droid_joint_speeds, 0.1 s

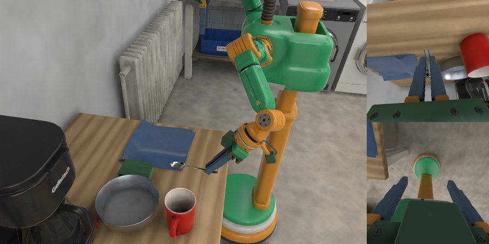R joints 155 -4 -115 63 -21 102 -121, 279 15 1153, 0 0 -100, 0 -100 0, 80. L joints 148 55 85 79 74 79 47, 177 534 936, 57 -1 -82, 1 100 0, 8. Torso joints 770. Camera 145 1094 1516, 15 -78 -60, -98 -20 1

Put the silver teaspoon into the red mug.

[0.00, 0.02, 0.00, 0.02, 0.00, -0.01, 0.00, 0.00, 0.00, -0.02, 0.00, 0.03, 0.00, 0.00, -0.02, 0.93, 0.000]
